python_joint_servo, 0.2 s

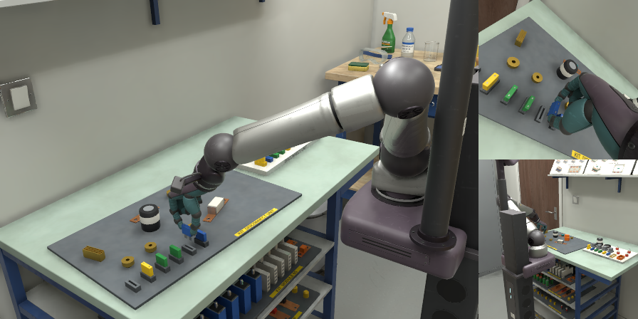R joints -104 49 -67 100 23 35 43, 410 383 72, 0 0 -100, 100 -7 0, 13, tips 15 27 124, 15 66 125, 6 44 64, -10 41 57, -22 41 52. Torso joints 657. Base. Camera -256 1037 654, 56 -72 -41, -80 -60 -4
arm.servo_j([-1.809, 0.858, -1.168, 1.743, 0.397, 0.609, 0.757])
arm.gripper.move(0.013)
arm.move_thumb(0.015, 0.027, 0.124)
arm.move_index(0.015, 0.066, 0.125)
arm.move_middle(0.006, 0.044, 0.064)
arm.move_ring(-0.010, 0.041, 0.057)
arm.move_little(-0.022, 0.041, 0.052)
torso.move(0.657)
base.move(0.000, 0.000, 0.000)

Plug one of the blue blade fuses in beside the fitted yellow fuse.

arm.servo_j([-1.750, 0.758, -1.192, 1.762, 0.355, 0.603, 0.657])
arm.gripper.move(0.000)
arm.move_thumb(0.016, 0.041, 0.120)
arm.move_index(0.017, 0.052, 0.121)
arm.move_middle(0.006, 0.045, 0.063)
arm.move_little(-0.021, 0.041, 0.052)
